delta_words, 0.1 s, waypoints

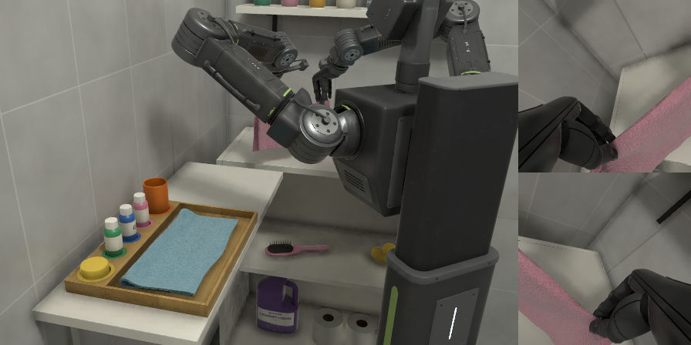R 191 356 1415, 0 100 0, -47 0 88, 1, tips 13 28 105, 16 42 105, 3 42 105, -11 38 103, -24 40 91. L 23 356 1325, 0 100 0, 47 0 -88, 1, tips 11 -30 105, 18 -44 106, 4 -44 106, -11 -38 103, -24 -40 92. Base. Camera 538, 1 39 92, 100 -2 0

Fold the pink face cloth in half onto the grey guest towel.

R left 1 near 2 tipaway 0 close 1t501518494i500490496m500499499r500500500l500500500 L left 1 near 2 tipaway 0 close 1t503483494i499508497m500504498r500500500l500500500 B467517573
